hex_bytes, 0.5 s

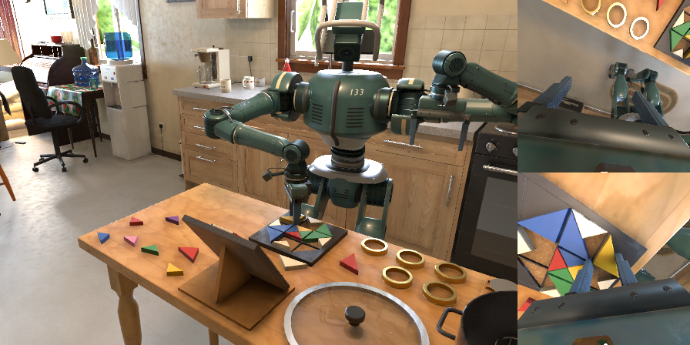R 106 556 1059, 0 100 0, -13 0 99, 41. L 477 308 1007, 0 100 0, -89 0 46, 110. Base. Camera 590, 0 36 93, 100 1 0

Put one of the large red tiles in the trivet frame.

8007FF7C180080080099A800800800800800800000800800800
